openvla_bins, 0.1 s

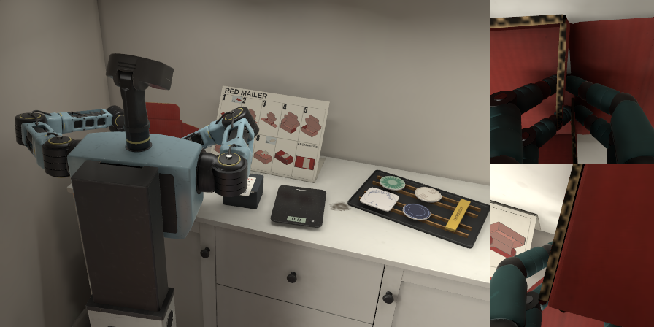R -233 -16 1951, 21 -1 98, -97 15 21, 4, tips 19 -8 129, 19 12 127, -19 2 129, -19 -7 132. L -455 23 1980, -2 85 53, -99 -10 13, 0, tips 18 -1 126, 19 -14 128, -19 -5 129, -19 8 130. Base. Camera 1056, 1 -86 -51

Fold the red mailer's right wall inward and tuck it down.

128 127 128 126 131 123 0 128 128 128 128 128 128 128 128 128 128 128 128 128 128 128 128 128 128 0 128 128 128 128 128 128 128 128 128 128 128 128 128 128 128
